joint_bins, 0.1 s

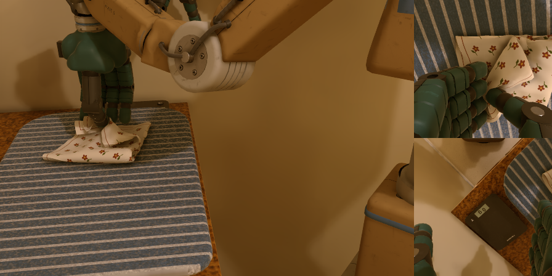R joints 67 -7 49 7 -111 -65, 646 4 266, 0 0 -100, 0 100 0, 156, tips 0 -96 181, 43 93 184, 14 93 184, -14 93 184, -43 93 184. L joints 39 13 71 15 -108 -49, 609 257 131, 0 -1 -100, -55 84 -1, 0, tips 0 18 179, 43 -4 183, 14 -4 183, -14 -4 183, -43 -4 183. Torso joints 739. Camera -94 785 515, 56 -69 -46, -78 -62 -1

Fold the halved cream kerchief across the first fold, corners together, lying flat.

128 128 128 128 128 128 255 128 128 128 128 128 128 128 128 128 128 128 128 128 128 128 128 127 128 127 128 128 31 128 137 130 128 121 129 128 121 129 128 121 129 128 121 129 128
